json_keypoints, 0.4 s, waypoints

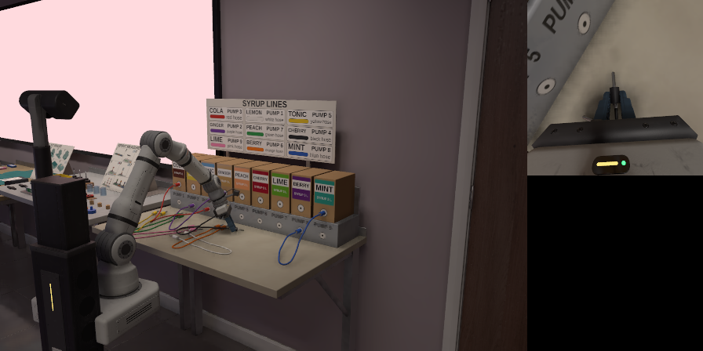R 612 -159 15, 17 -38 -91, -92 -40 -1, 17. Base. Camera -1031 -1123 639, 88 43 -20, 44 -90 0
{"arm": {"points": [591.3, -113.3, 124.4, 628.4, -151.2, 15.2, 594.8, -165.8, 15.0]}, "base": [0.0, 0.0, 0.000]}

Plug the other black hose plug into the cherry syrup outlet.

{"arm": {"points": [590.6, -112.6, 142.1, 620.5, -153.6, 32.9, 602.0, -161.7, 32.7]}, "base": [0.1, 0.0, 0.000]}
